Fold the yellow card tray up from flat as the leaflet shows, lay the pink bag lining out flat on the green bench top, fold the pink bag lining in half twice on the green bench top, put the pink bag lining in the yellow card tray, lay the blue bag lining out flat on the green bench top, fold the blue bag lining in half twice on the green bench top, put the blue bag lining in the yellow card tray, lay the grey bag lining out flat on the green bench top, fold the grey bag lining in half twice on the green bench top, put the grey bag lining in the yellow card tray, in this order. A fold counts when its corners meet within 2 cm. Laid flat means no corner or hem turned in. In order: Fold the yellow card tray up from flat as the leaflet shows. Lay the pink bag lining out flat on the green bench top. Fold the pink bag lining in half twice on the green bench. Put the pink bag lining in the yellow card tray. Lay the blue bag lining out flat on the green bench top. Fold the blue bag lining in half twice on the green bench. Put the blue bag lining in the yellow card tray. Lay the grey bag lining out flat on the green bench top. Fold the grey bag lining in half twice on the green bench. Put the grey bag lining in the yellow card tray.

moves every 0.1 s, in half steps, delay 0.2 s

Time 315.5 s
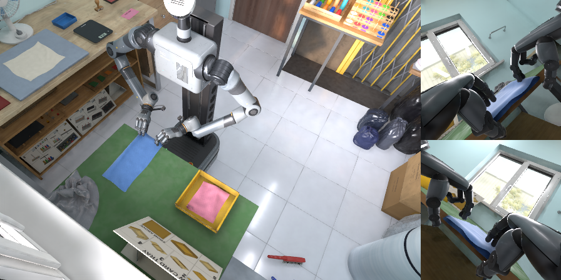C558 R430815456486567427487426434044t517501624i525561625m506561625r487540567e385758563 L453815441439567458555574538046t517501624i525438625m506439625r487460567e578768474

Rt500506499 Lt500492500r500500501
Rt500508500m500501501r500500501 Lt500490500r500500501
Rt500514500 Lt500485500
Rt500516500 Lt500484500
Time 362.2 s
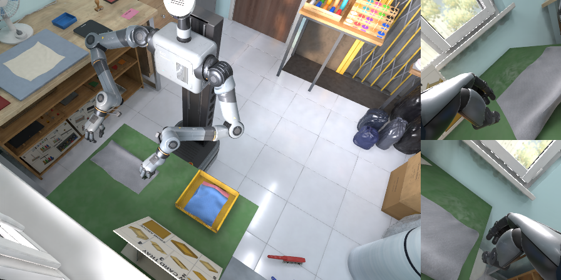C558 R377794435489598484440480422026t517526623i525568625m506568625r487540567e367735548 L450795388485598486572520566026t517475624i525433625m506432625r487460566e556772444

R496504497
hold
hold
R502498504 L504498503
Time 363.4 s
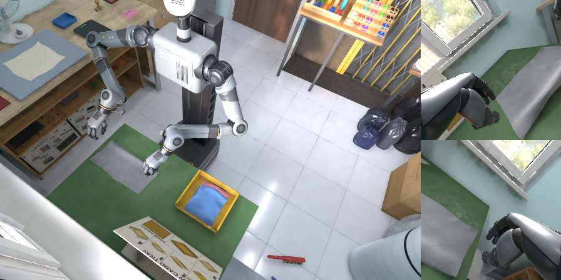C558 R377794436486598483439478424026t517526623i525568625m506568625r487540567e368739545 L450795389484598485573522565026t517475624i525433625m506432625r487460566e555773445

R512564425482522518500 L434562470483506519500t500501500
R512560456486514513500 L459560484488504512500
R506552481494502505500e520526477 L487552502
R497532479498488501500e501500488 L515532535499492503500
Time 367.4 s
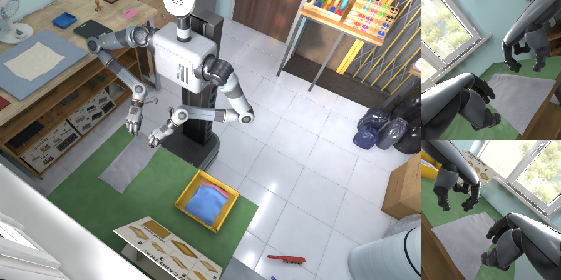C558 R424799449494595470478470407032t517523623i526571625m506571625r487540567e368738546 L451799431475595481576531557032t517478624i526430625m506429625r487460566e569772465

L499500498
R499502498
hold
hold
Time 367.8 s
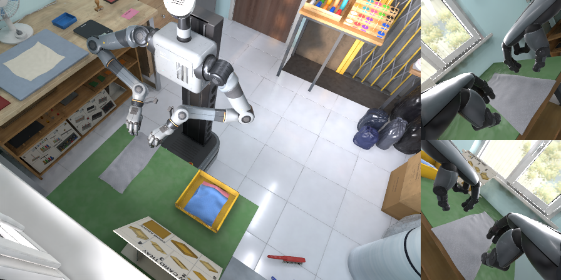C558 R424799448494595470478470407032t517523623i526571625m506571625r487540567e368738545 L450799431475595481576531557032t517478624i526430625m506429625r487460566e569773465

hold
R492514479495498503500t500494500i501506500m500506500 L471514494497502504500t500505500i501494500m500494500
R486528458490496503500t500488500i501511500m500512500 L442528486495504507500t500511500i501489500m500489500
R484536452492496502500t500484500i502516500m500516500 L436536482495504507500t500516500i501484500m500484500
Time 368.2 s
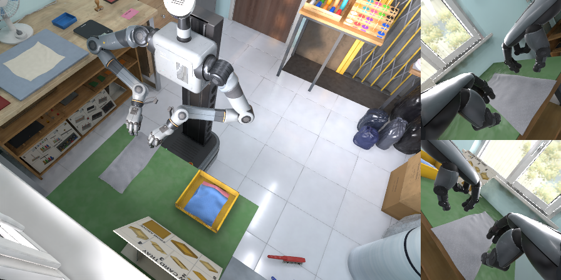C558 R424800447493595469479468408033t517522624i526572625m506571625r487540567e368739545 L448800430474595481576532557033t517478624i526429625m506429625r487460566e567774465

R484538459492496502500t500482500i502518500m500518500 L446538486496504506500t500518500i502483500m500483500
R491538478t500486500i501514500m500514500e506516486 L471538494t500515499i501486500m500486499
R501536497m500508500 L494536501499502503500
R512520516 L512524516t500504500
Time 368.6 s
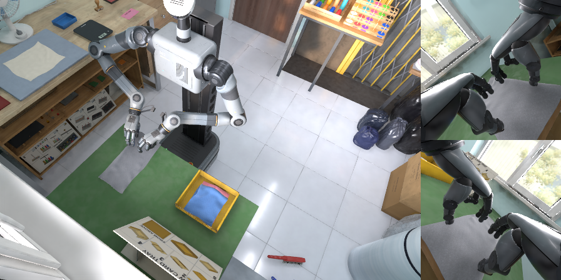C558 R421808438493593464482463409072t517503624i528592625m506592625r487540567e370744541 L437808428470593479576536554071t517497624i528409625m506409625r487460566e559778464

R518508531 L519506526
R514488524496500500500t501494500 L515484522497500504500
R509468518489500501500t501493499 L511466514495500507500t501506499
R521468539479500503500e503498534 L526468534488498517500
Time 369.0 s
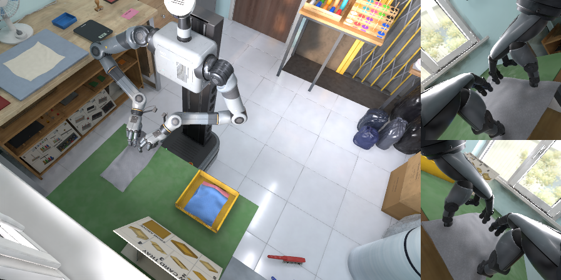C558 R423809442493593463482462409077t517501624i528594625m506594625r487540567e371745543 L440809432469592478576538553077t517499624i528406625m506406624r487460566e562777468

R539488566472500507500t500499500e514512547 L544486559482498527500t500501500
R538508564472500507500t500501500 L542506559483500524500
R526522545478500504500 L528522544486502518500t500499500
R513532527483500502500 L518534527491500513500e511478559
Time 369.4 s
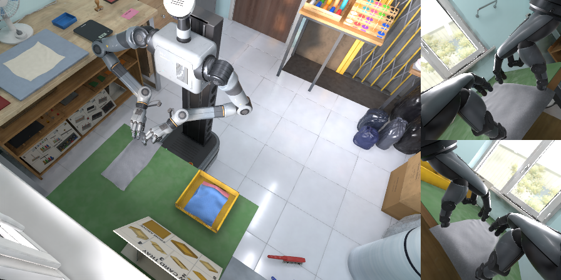C558 R429805452489584447484446417080t517498623i528595625m506594625r487540567e373746551 L446805441456584469568554549080t517502624i528406625m506405624r487460566e570772488

R511534522486500503500 L516542523492502511500e530486474
R511540519482500504500 L515544517490502516500e538494399
R502556508471500505500 L510558502485500525500
R488558488471498505500 L496558482484502526500
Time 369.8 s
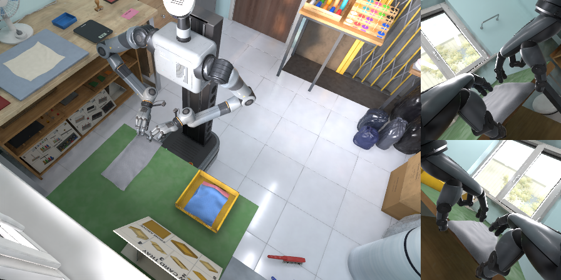C558 R432812457487576437485436425079t517499623i528595625m506594625r487540567e377752553 L450812446448577462563564544079t517501623i528406625m506405624r487460566e575769487

R474538464486498503500 L476536460
R470508457496500500500 L471506454
R482478473 L482478473501500502500
R495468494 L497468495
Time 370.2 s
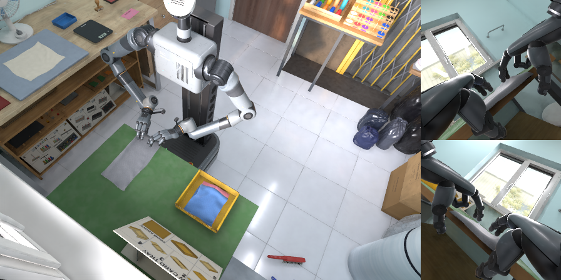C558 R428820451486567427487426435079t517499623i528595625m506594625r487540567e379757549 L446820439439567457555574538079t517501623i528406625m506405624r487460566e571772470

R501478502e488486499 L504478503
hold
hold
hold
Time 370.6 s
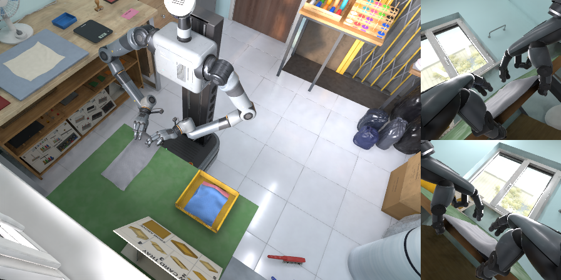C558 R427815451486567427487426434079t517499623i528595625m506594625r487540567e377754549 L446816438439567457555574538080t517502623i528406625m506405624r487460566e572772470

Lt499498501
Rt500502500i500498500m500499500 Lt499497501i500502500m500502500
R500498504i499493500m500493500 L503498501i499507500m500508500
R501498511t500501500i499488500m500488500 L508498503t500499500i499512500m500513500
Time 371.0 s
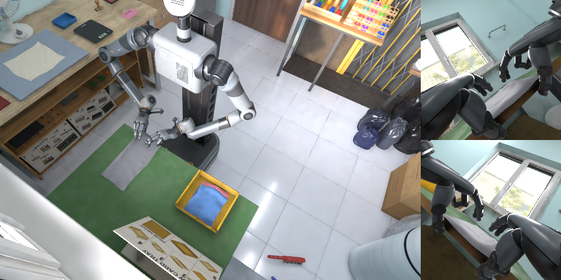C558 R427815451486567427487426434079t517499623i528594625m506594625r487540567e377754549 L446816438439567457555574539080t517503624i528406625m506406624r487460566e572772470

R501498515i499488500m500488500 L512498505i499512500m500512500
R503498514i499488500m500488500 L513498509i499512500m500512500
R503498514i499488500m500488500 L513498509t500501500i499512500m500512500
R501498515i499488500m500488500 L512500507i499512500m500512500
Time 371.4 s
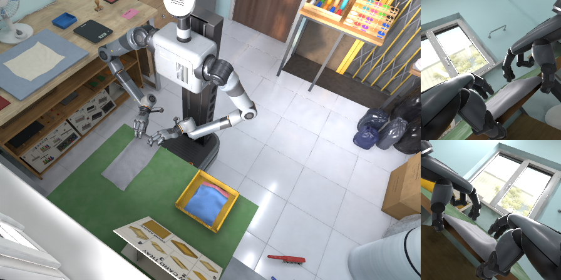C558 R427815453486567427487426434065t517500623i527581625m506581625r487540567e377754550 L448815439439567457554574538066t517502624i527420625m506420624r487460566e574770470

R501498515i499488500m500487500 L512500507i499512500m500511500
R500498513i499488500m500487500 L512498507i499512500m500511500
R500498509t500505500i500499499m500499499 L509498505t500498500i500501500m500499500
Rt500513501i500498499m500499499r500500498 Lt500490501i500502499m500501499r500500499
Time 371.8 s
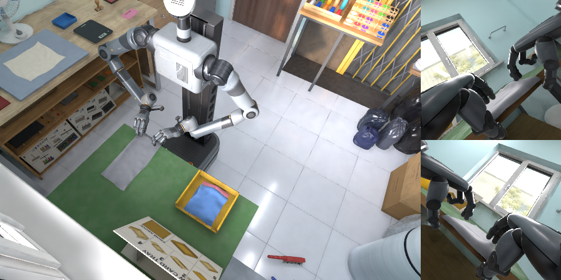C558 R427815456486567427487426434050t517500623i525566625m506566625r487540567e377753552 L451815441439567457554575538052t517503624i525434625m506434624r487460566e576769470

Rt500505500i500496500m500496500r500501500 Lt500497500i500504500m500503500r500500501
Rt500507500i500497500m500496500r500500501 Lt500493500i500505500m500504500
Rt500508499i500496500m500495500r500500501 Lt500491499i500504500m500504500r500500501
Rt500514500i500497500 Lt500489500i500502500m500504501
